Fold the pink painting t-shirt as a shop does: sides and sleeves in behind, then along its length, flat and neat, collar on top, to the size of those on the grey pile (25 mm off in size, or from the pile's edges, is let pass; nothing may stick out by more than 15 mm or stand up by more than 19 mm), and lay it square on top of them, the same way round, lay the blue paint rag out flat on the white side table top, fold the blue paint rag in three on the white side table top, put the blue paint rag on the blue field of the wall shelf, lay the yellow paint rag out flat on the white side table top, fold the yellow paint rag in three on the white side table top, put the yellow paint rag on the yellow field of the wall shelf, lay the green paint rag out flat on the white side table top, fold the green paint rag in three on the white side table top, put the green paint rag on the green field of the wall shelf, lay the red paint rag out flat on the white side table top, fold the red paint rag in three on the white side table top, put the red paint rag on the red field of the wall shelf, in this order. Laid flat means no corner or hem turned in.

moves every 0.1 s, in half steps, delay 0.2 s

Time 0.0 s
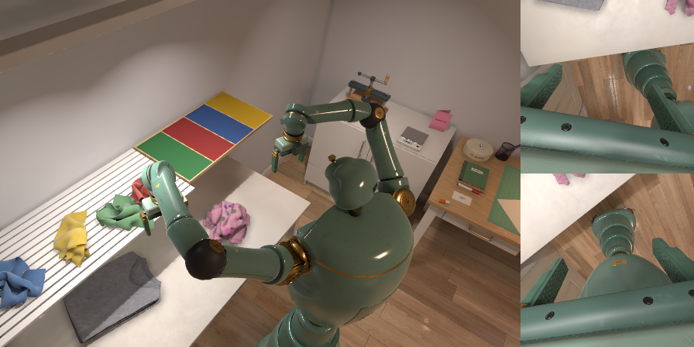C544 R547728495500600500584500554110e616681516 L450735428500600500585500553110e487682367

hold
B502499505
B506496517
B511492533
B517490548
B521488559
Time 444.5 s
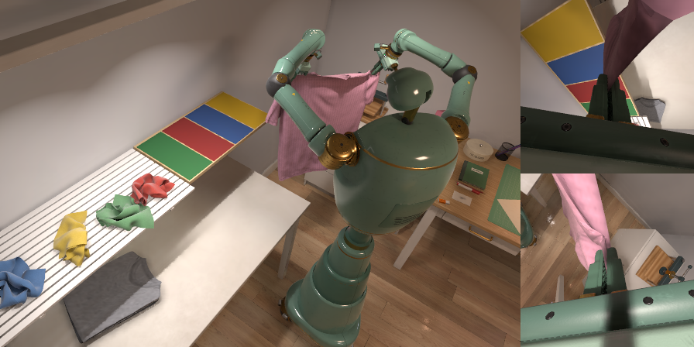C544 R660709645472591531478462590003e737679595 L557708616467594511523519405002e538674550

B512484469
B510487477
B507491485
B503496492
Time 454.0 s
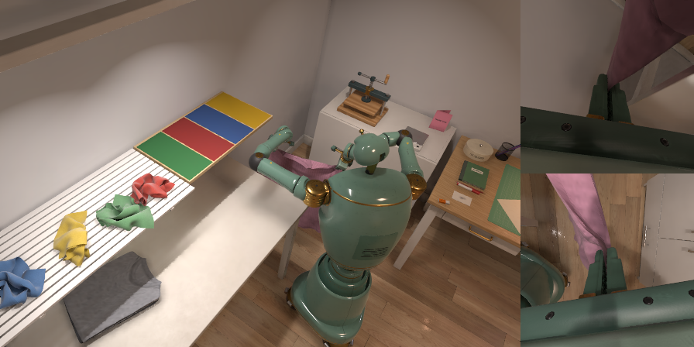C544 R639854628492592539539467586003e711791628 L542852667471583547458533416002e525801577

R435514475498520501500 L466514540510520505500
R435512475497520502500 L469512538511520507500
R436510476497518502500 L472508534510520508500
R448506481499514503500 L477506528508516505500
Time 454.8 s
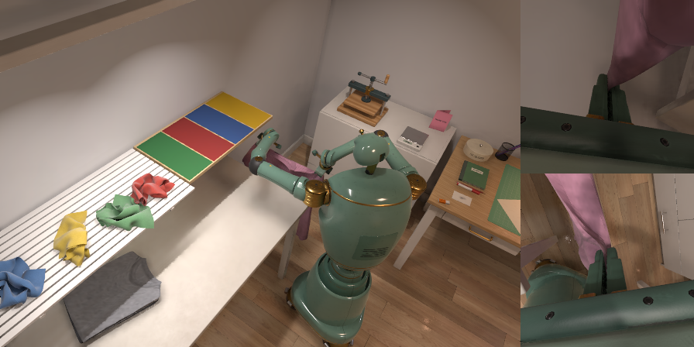C544 R616859620500593537558470575003e682791624 L531858680478576561436536432002e525808577

hold
R501498497
hold
hold
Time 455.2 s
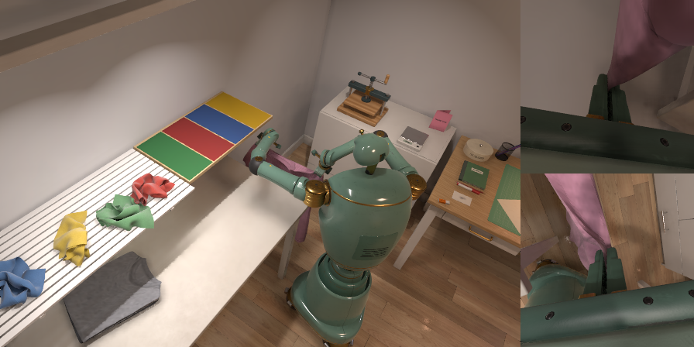C544 R616859620500593537558469575003e682791624 L531858680478576561437536432002e526808577

R502498499
hold
hold
hold
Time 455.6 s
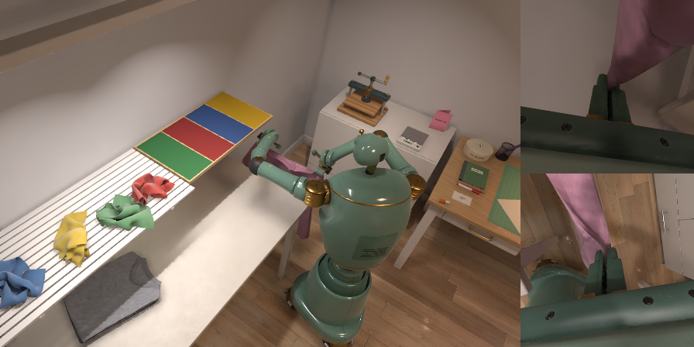C544 R616859620500593537558470575003e682791623 L531858680478576561437536432002e526808577

hold
hold
hold
hold
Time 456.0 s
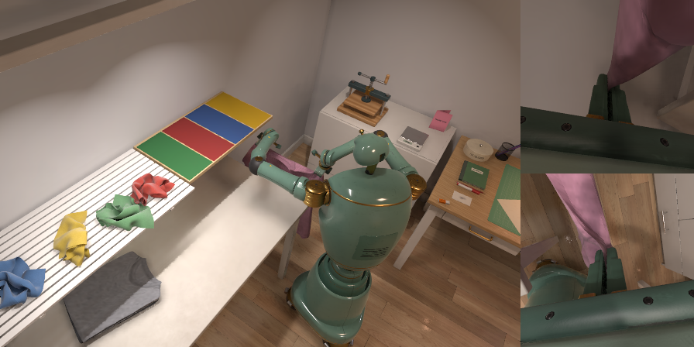C544 R616859620500593537558470575003e682791624 L531858680478576561437536432002e526808577

hold
hold
hold
hold
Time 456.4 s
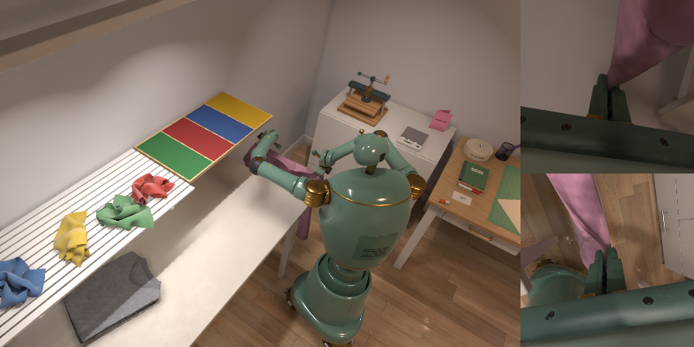C544 R616859620500593537558470575003e682791624 L531858680478576561437536432002e526808577

hold
hold
hold
hold
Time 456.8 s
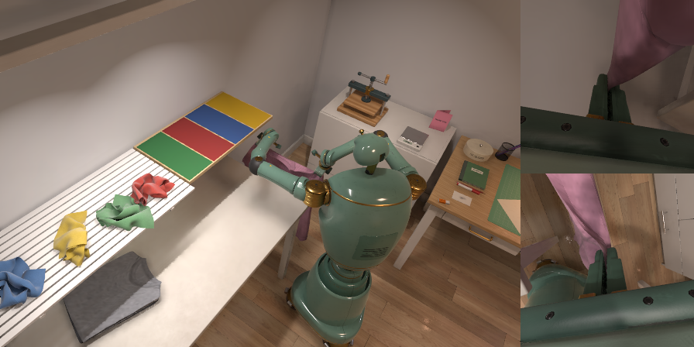C544 R616859620500593537558470575003e682791624 L531858680478576561437536432002e526808577

hold
hold
hold
hold
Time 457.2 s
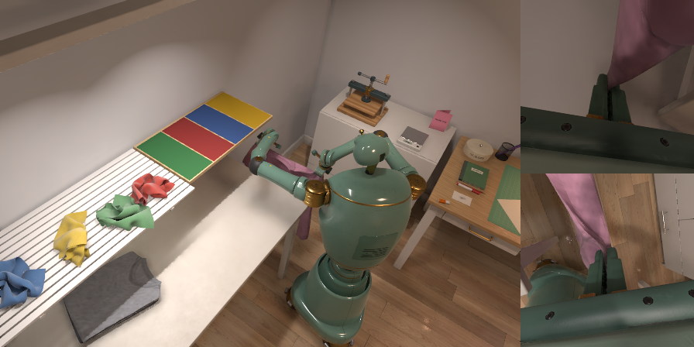C544 R616859620500593537558470575003e682791624 L531858680478576561437536432002e526808577

hold
hold
hold
hold
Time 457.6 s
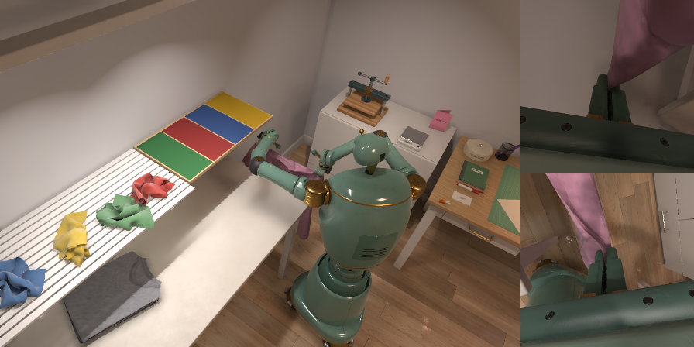C544 R616859620500593537558470575003e682791624 L531858680478576561437536432002e526808577

L502498499e501516497
Le501534494
L502498499502500499500e502540496
L500498500e504540495
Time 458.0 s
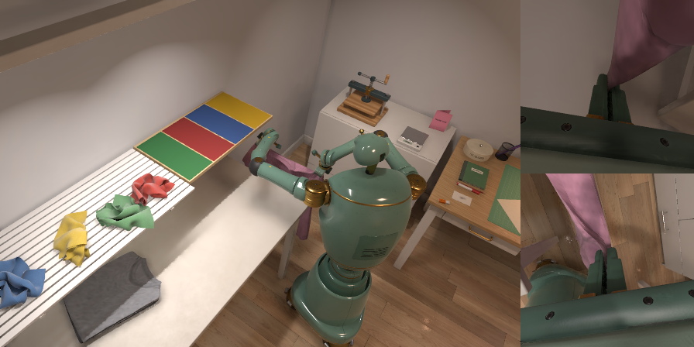C544 R616859620500593537558470575003e682791623 L531858680478576561436536432002e526809577

R502498499 Le508540497
Le509540499
Le512540500
Le512534500
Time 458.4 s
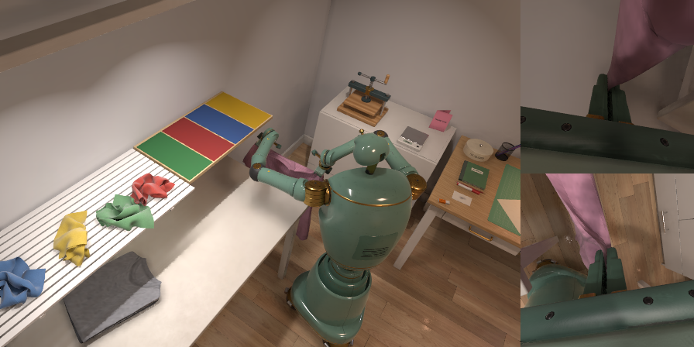C544 R616859620500593537558470575003e682791624 L531857680479576561437537432002e527820576

hold
hold
hold
hold
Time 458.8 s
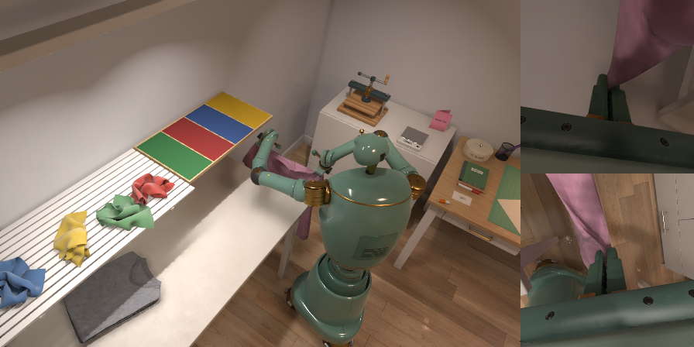C544 R616859620500593537558470575003e682791623 L531858680479576561437537432002e529824576

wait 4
B498502500
B495505500
B492508500
B490510500
B487512500
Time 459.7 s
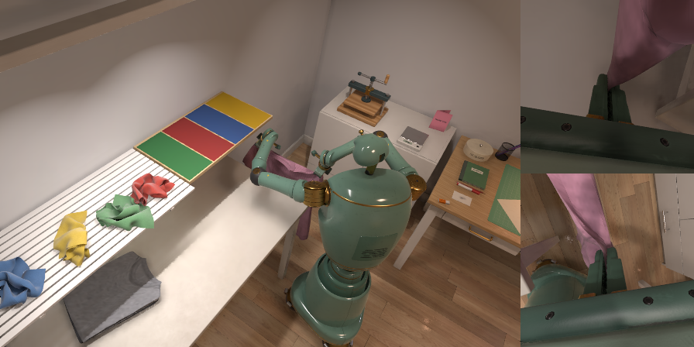C544 R615859619500593537558470575003e681791622 L530858679478576561437537432002e528824575

B485515500
B483517500
B480519500
B477522500
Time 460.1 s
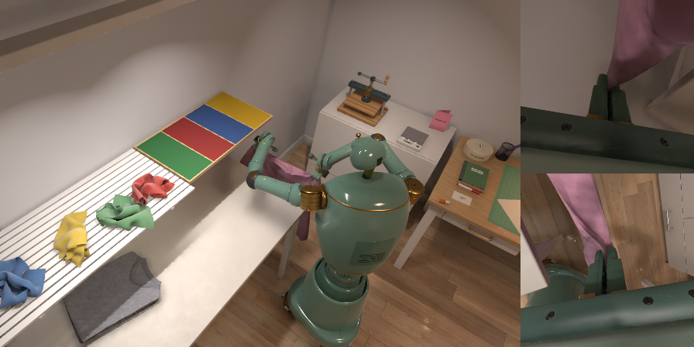C544 R609859611500593537558470575003e675791614 L524858671479576561437537432002e522824567

B475525500
B474526500
B472528499
B470529499
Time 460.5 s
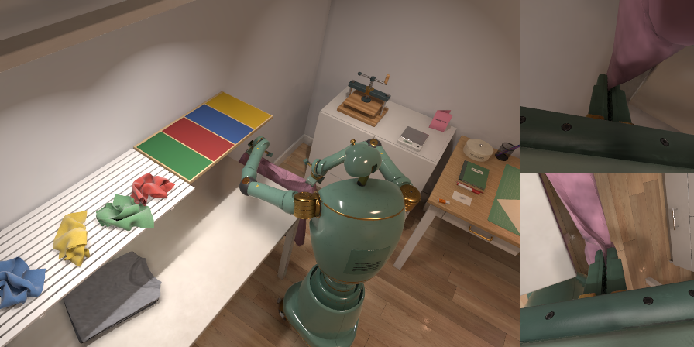C544 R602859600500593537558470575003e669791605 L517857660478576561437537432002e516824558

B468531500
B467533501
B466534500
B464535500
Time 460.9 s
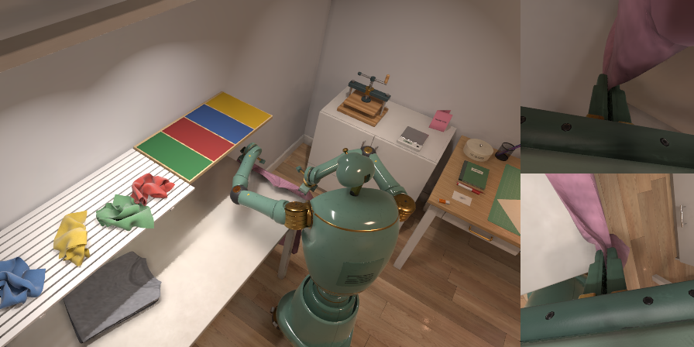C544 R591859585500593537558470575003e658791590 L506857645479576561437537432002e505824543

B463536500
B462537500
B461538500
B460539500
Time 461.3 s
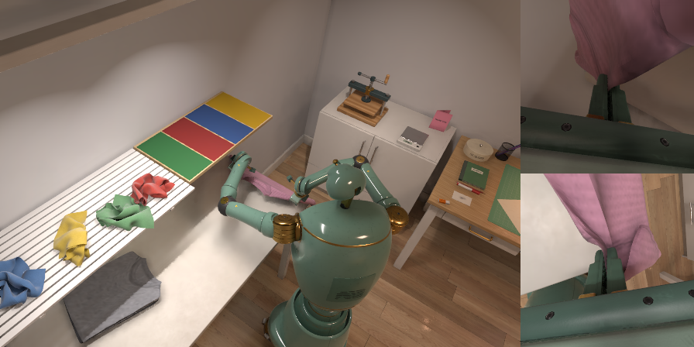C544 R576859564500593537558470575003e642791567 L491857624479576561437537432002e489824520

B460539500
B461539500
B459541500
L498498497 B460539500
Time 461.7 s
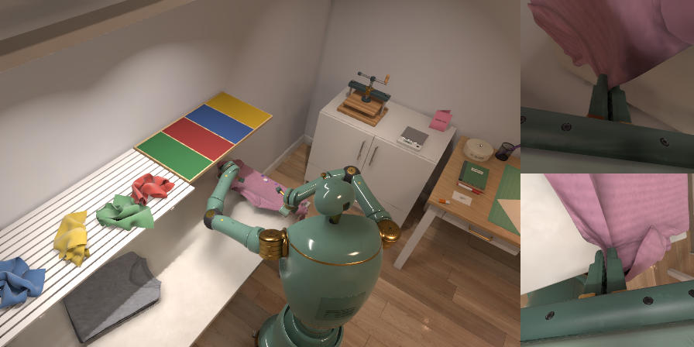C544 R564859547500593537558470575003e632791552 L479857607479576561437537432002e478824505

B461538500
B461538500
B462538500
B462537500
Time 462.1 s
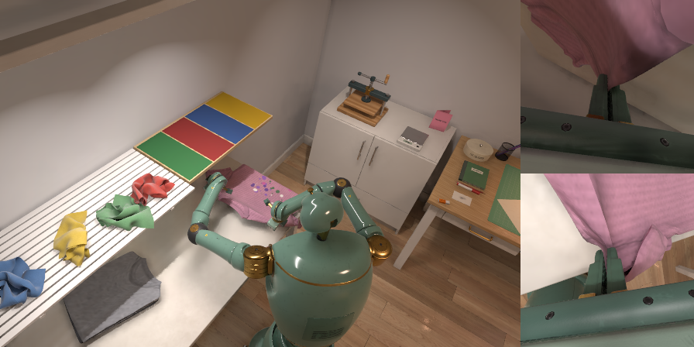C544 R548859524500593537558470575003e614791527 L463858584479576561437537432002e460824480

B463536500
B464536499
B466534500
B467533500
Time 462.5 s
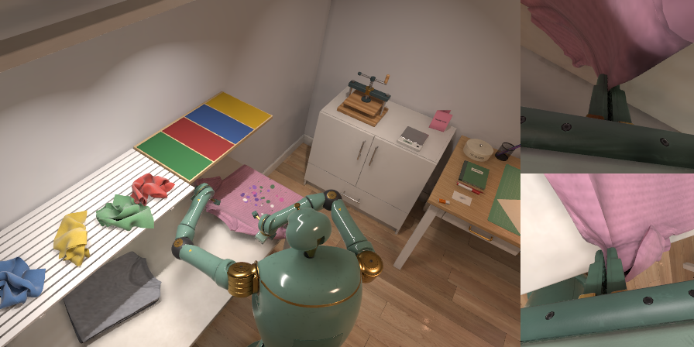C544 R536859508500593538558469575003e603791513 L451857568479576561437537432002e450824466

B469531500
B470529500
B472527500
B474525500
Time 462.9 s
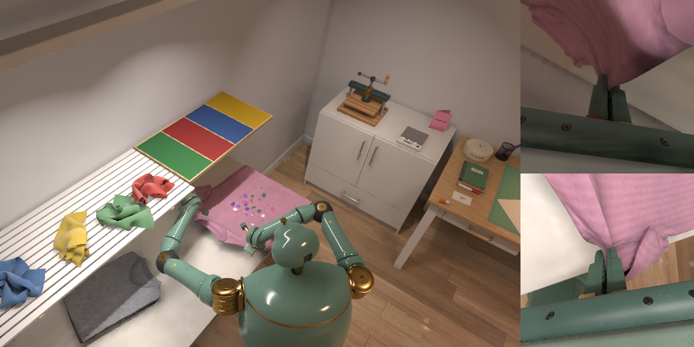C544 R524859491500593537558469575003e591791496 L439857551479576561437537432002e438824449

B476524500
B479521500
B481519500
B482517500
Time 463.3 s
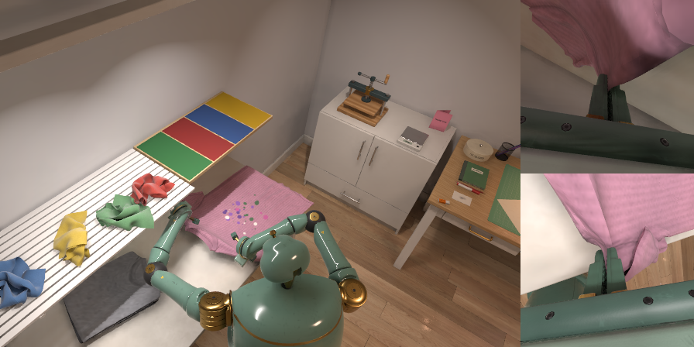C544 R515859479500593538558469575003e582791483 L430857539479576561437537432002e428824436

B485514500
B488512500
B490510500
B493507500
